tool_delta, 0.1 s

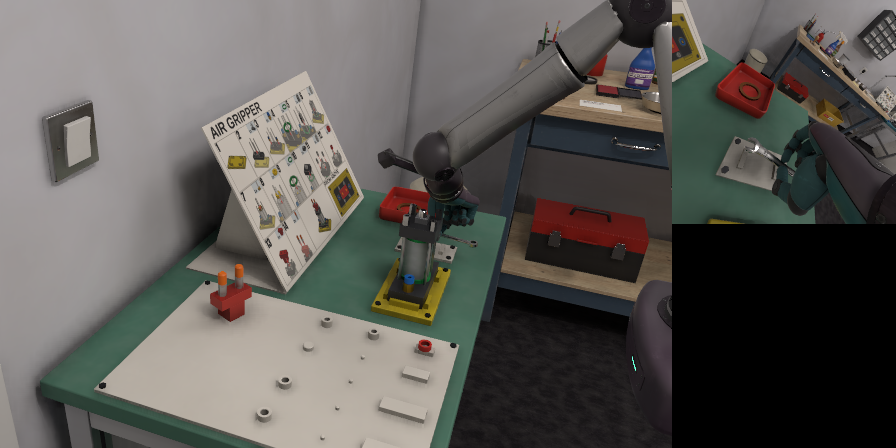R 233 557 1058, 3 100 4, 51 -5 86, 1, tips 18 34 107, 19 55 108, 7 44 64, -10 42 58, -22 41 52. Base. Camera 588, 3 46 89, 100 -6 0

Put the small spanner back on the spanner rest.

R521498501499501483499t500502499i500496498m500500500r500499501l500500500 B500500500
